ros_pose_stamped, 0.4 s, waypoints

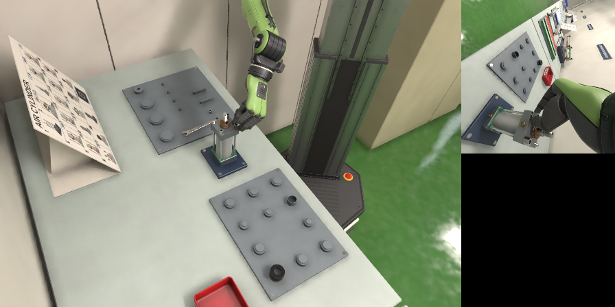R 380 -372 157, 16 -59 -79, 92 38 -10, 0, tips 15 37 124, 16 57 125, 6 44 71, -10 40 63. Base. Camera 1085 -334 881, -64 -5 -77, -11 99 3
pose: {position: {x: 0.3802, y: -0.3719, z: 0.1575}, orientation: {x: 0.512, y: 0.795, z: -0.219, w: 0.239}}
gripper: {position: 0.0000}
thumb: {thumb_x: 0.0151, thumb_y: 0.0367, thumb_z: 0.1238}
index: {index_x: 0.0160, index_y: 0.0574, index_z: 0.1248}
middle: {middle_x: 0.0062, middle_y: 0.0437, middle_z: 0.0709}
ring: {ring_x: -0.0098, ring_y: 0.0402, ring_z: 0.0629}
base: {forward: 0.0000, left: 0.0000, turn_left: 0.000}

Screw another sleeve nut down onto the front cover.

pose: {position: {x: 0.3802, y: -0.3721, z: 0.1578}, orientation: {x: 0.595, y: 0.755, z: -0.197, w: 0.193}}
thumb: {thumb_x: 0.0159, thumb_y: 0.0481, thumb_z: 0.1199}
index: {index_x: 0.0178, index_y: 0.0470, index_z: 0.1209}
middle: {middle_x: 0.0062, middle_y: 0.0437, middle_z: 0.0669}
ring: {ring_x: -0.0098, ring_y: 0.0402, ring_z: 0.0588}
base: {forward: 0.0000, left: 0.0000, turn_left: 0.001}
